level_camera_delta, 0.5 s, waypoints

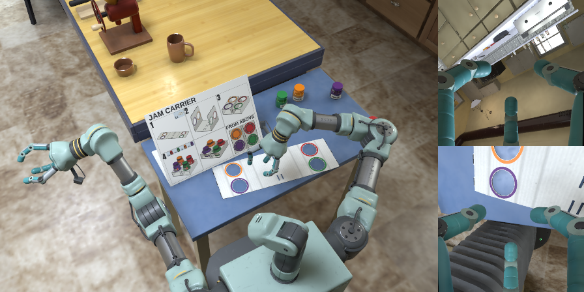R 115 1189 821, -35 93 -10, 93 34 -11, 58, tips 0 -42 147, 30 17 146, -30 17 146. L -591 977 673, -93 25 -26, 25 -7 -97, 57, tips 0 39 146, 31 -18 146, -31 -18 146. Base. Camera 2143, -2 79 61, 100 3 0

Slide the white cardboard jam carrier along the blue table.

R559540558543401526462t500522500i483490501m517490501 L493491550379497520505t500500500i503498500m497498500 B500500500
